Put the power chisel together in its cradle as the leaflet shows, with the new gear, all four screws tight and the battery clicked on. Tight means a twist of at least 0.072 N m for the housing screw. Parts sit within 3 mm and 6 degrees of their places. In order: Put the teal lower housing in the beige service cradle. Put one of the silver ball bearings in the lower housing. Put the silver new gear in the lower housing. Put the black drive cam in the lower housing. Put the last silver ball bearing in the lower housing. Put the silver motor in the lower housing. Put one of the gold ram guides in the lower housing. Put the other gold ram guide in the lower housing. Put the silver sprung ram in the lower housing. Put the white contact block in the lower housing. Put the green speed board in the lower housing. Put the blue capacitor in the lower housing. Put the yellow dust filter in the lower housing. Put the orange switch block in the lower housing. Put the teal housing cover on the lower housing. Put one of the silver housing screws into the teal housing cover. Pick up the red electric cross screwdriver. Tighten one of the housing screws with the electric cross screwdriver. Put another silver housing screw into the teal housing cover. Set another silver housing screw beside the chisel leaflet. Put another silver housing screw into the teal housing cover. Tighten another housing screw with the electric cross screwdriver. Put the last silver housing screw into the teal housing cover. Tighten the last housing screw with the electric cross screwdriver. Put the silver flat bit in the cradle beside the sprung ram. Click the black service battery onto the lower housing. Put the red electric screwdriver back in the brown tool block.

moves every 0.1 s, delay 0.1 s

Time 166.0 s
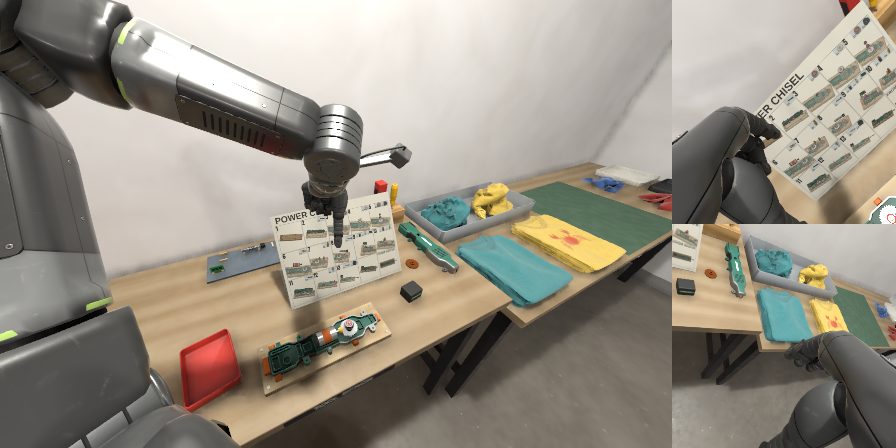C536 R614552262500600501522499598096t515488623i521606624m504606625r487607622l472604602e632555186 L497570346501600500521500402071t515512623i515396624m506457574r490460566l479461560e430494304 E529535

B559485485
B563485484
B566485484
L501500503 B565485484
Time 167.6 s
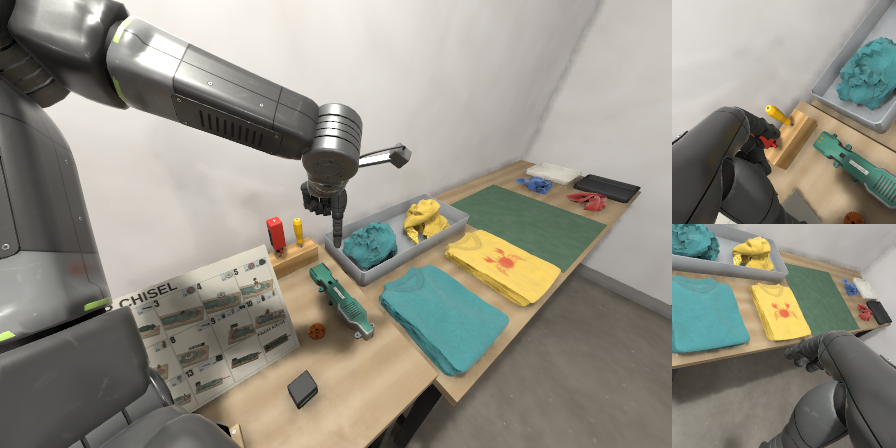C536 R614552262499600501522500598096t515488623i521606624m504606625r487607622l472604602e631555184 L497571346500600500521500402071t515512623i515396624m506457574r490460566l479461560e429494303 E529535

hold
hold
hold
hold
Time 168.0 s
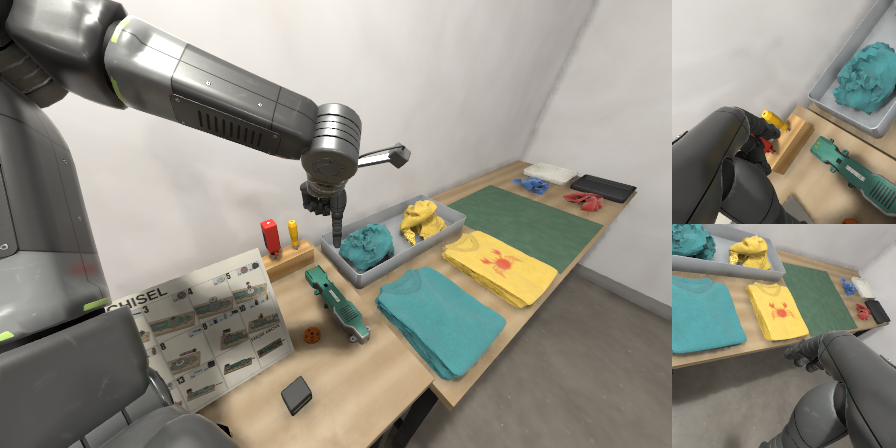C536 R614552262500600501522499598096t515488623i521606624m504606625r487607622l472604602e631555186 L497570346501600500521500402071t515512623i515396624m506457574r490460566l479461560e429494304 E529535

hold
hold
hold
hold
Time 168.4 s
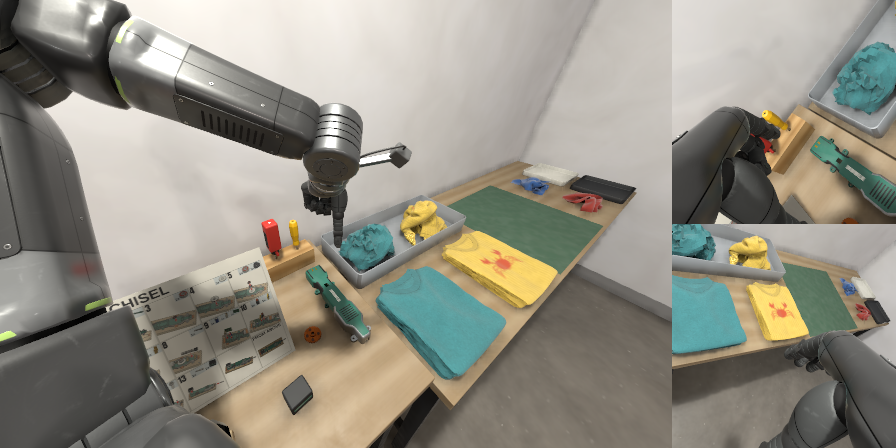C536 R614552262500600501522499598096t515488623i521606624m504606625r487607622l472604602e631555185 L497570346501600500521500402071t515512623i515396624m506457574r490460566l479461560e429494303 E529535

hold
hold
hold
hold
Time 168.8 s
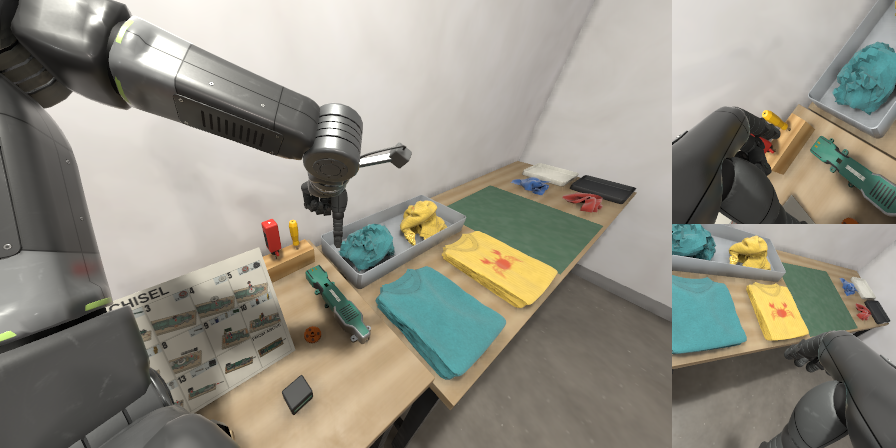C536 R614552262500600501522499598096t515488623i521606624m504606625r487607622l472604602e631555185 L497570346501600500521500402071t515512623i515396624m506457574r490460566l479461560e430494304 E529535

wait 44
L498499501
L495497502500500501500
L491494505
L485492507501500502500e492498493
L480489509501500504500
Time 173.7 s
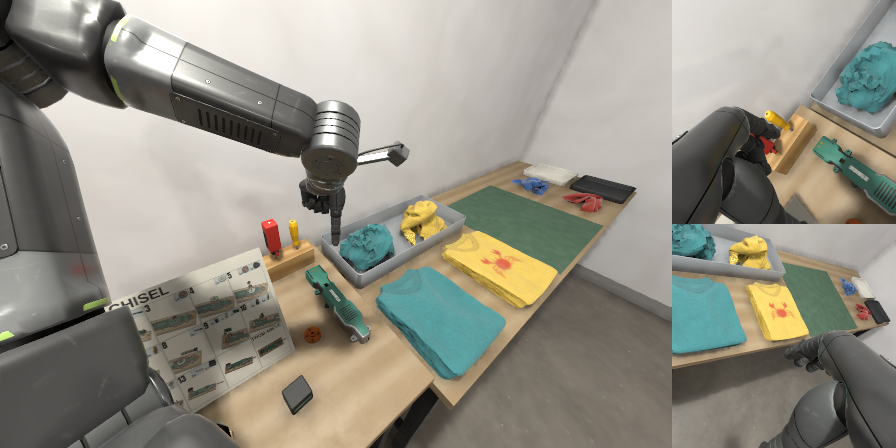C536 R614552262500600501522499598096t515488623i521606624m504606625r487607622l472604602e631555185 L495569347499600500521501402071t515512623i515396624m506457574r490460566l479461560e427494302 E529535

L474486510500500505500e486498488
L469484511500500505500
L464482511500501506500e479500484
L459480511499501506500e477500481
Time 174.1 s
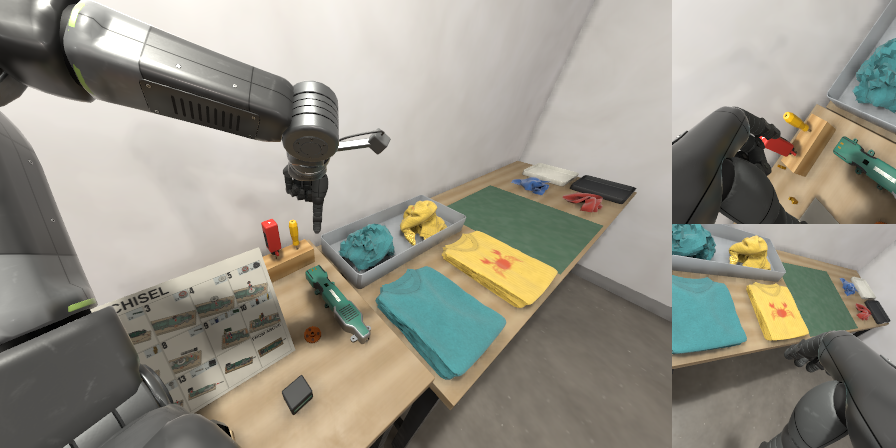C536 R614552262500600501522499598096t515488623i521606624m504606625r487607622l472604602e631555185 L484563351493600501520503402071t515512623i515396624m506457574r490460566l479461560e420494297 E529535

L454480510497501506500e475501479
L450481507496501506500e473505479
L447482504495502506500e471508478
L445484502494504506500e470511478
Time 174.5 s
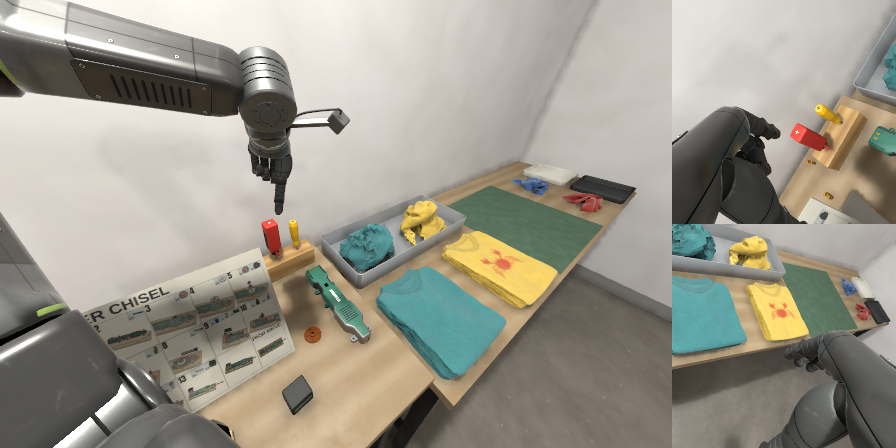C536 R614552262500600501522499598096t515488623i521606624m504606625r487607622l472604602e631555185 L461554354484599496518499402071t515512623i515396624m506457574r490460566l479461560e408496288 E529535

L443487499493506505500e470514478
L442491496491507504500e469518477
L444496493490509503500e470521479
L445501491489511502500e470525481
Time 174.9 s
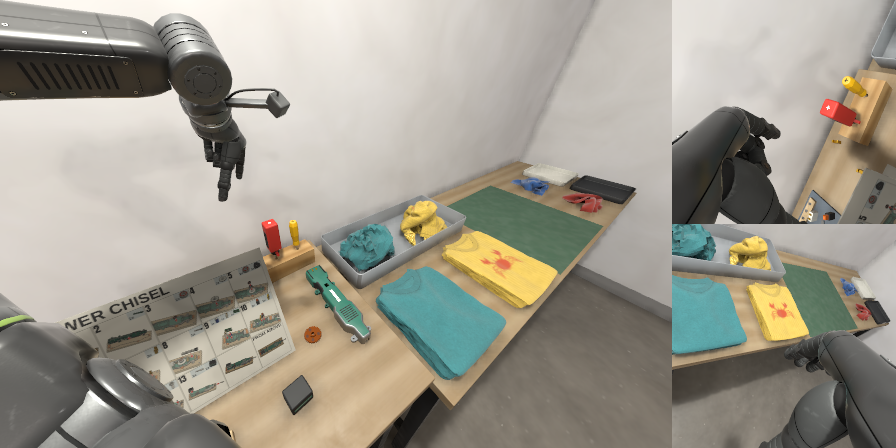C536 R614552262500600501522499598096t515488623i521606624m504606625r487607622l472604602e632555185 L440550353478597487510489401071t515512623i515396624m506457574r490460566l479461560e395504278 E529535

L449506489489514501500e472527483
L453511489488517499500
L458515489488520498500
L464519490489523497500
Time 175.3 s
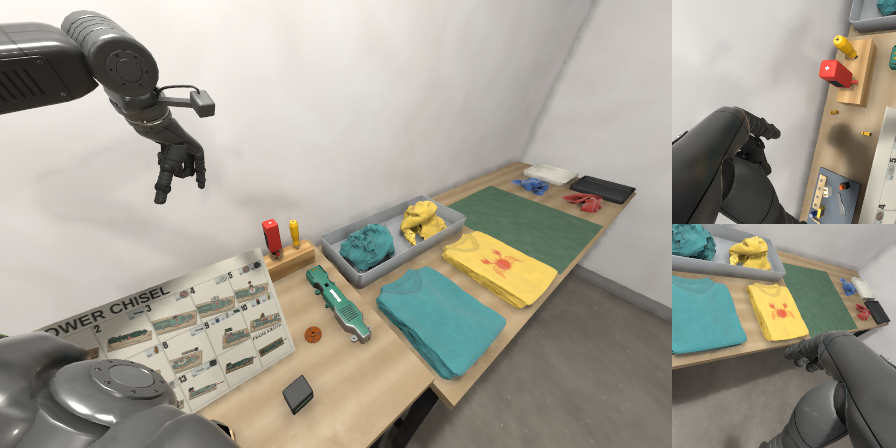C536 R614552262500600501522499598096t515488623i521606624m504606625r487607622l472604602e632555185 L417555347475594476484472405071t515512623i515396624m506457574r490460566l479461560e383518272 E529535

L470522491490525496500
L476525493491528495500e485535498
L483526496493530494500e487536503
L489526499495532494500e490536508
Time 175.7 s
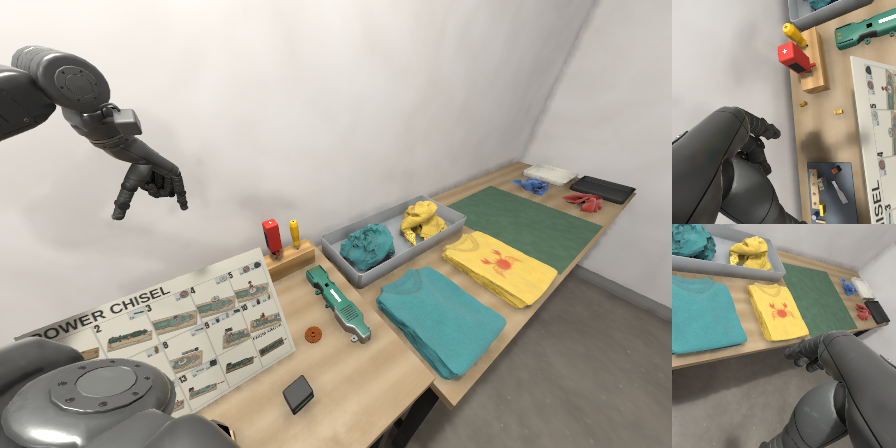C536 R614552262500600501522499598096t515488623i521606624m504606625r487607622l472604602e632555186 L407563343473593474452464420071t515512623i515396624m506457574r490460566l479461560e377532271 E529535

L495525502497533494500e493533511
L500524504498534493500e496532514
L504521506500534493500e499529516
L507519508502534494500e501525517
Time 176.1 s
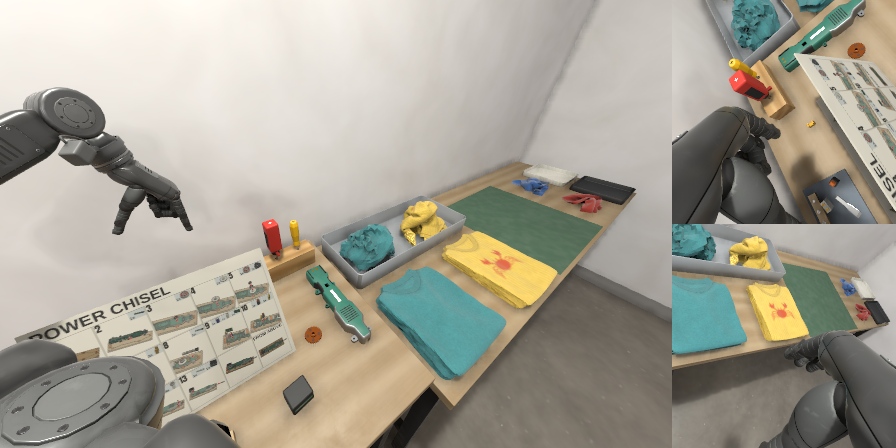C536 R614552262500600501522499598096t515488623i521606624m504606625r487607622l472604602e632555185 L405574344473595484418468453071t515512623i515396624m506457574r490460566l479461560e375546276 E529535

L510516509503533494500e502522518
L513512511504532493500e504518519
L515510511505531494500e505514518
L515509511506530495500
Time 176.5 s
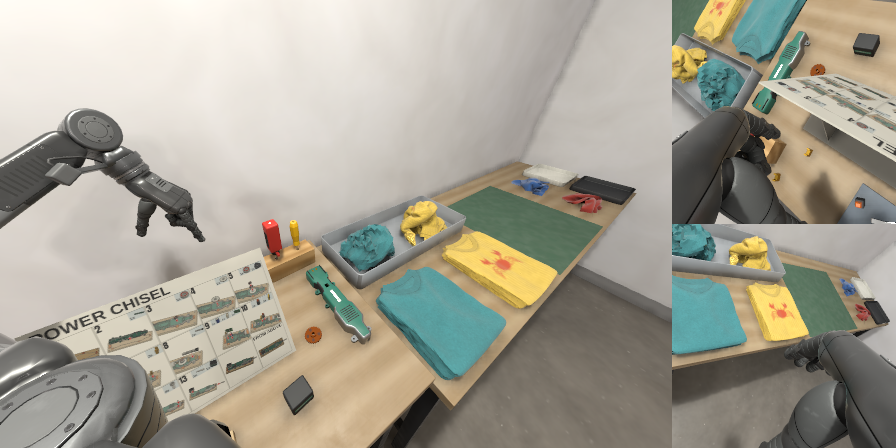C536 R614552262500600501522499598096t515488623i521606624m504606625r487607622l472604602e632555186 L409581349478598501402478495071t515512623i515396624m506457574r490460566l479461560e376554283 E529535

Re501500501 L515504511506528495500e506509517
L514502510506525495500
L514501509506522496500
L513500508506520496500
